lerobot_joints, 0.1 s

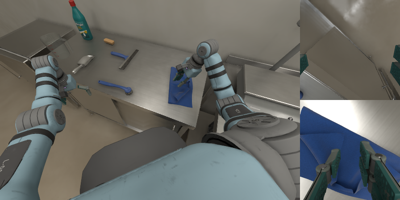R joints 27 39 102 53 -111 107, 424 -339 84, 22 19 -96, 98 -7 21, 30. L joints 62 0 39 0 -101 0, 552 212 46, 0 0 -100, 0 100 0, 120. Torso joints 405. Camera 85 -26 571, 50 -20 -85, -37 -93 0
{"right_j1.pos": 26.7, "right_j2.pos": 38.9, "right_j3.pos": 102.0, "right_j4.pos": 52.9, "right_j5.pos": -111.2, "right_j6.pos": 106.5, "right_grip.pos": 25, "left_j1.pos": 62.1, "left_j2.pos": -0.1, "left_j3.pos": 38.5, "left_j4.pos": -0.1, "left_j5.pos": -100.6, "left_j6.pos": 0.0, "left_grip.pos": 100, "t1.pos": 404.7}

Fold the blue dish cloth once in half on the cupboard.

{"right_j1.pos": 25.6, "right_j2.pos": 36.5, "right_j3.pos": 103.7, "right_j4.pos": 50.5, "right_j5.pos": -110.8, "right_j6.pos": 119.7, "right_grip.pos": 25, "left_j1.pos": 62.1, "left_j2.pos": -0.1, "left_j3.pos": 38.6, "left_j4.pos": -0.1, "left_j5.pos": -100.6, "left_j6.pos": 0.0, "left_grip.pos": 100, "t1.pos": 404.7}
